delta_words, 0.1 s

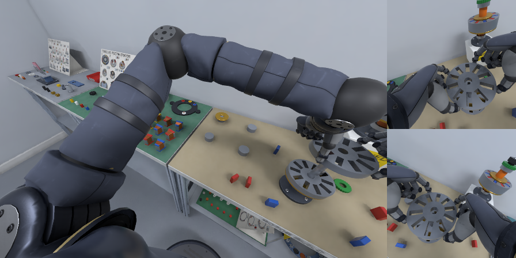R 439 284 193, -32 94 14, 42 1 91, 53, tips 7 2 124, 16 98 123, 7 43 74, -10 41 66, -22 40 59. L 349 286 232, 32 94 -14, -40 0 -92, 55, tips 7 -3 123, 19 -102 123, 6 -44 74, -10 -40 66, -21 -39 59. Base. Camera 522, 0 69 73, 100 0 0

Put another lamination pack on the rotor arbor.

R left 11 up 4 away 1 tipaway 1 ccw 1 tipleft 1 close 15t520516501i506484502m500500499r500500500l500500500 L right 7 up 6 near 7 tipright 1 close 15t524481499i504519502m500500500r500500499l500500500 B500500500
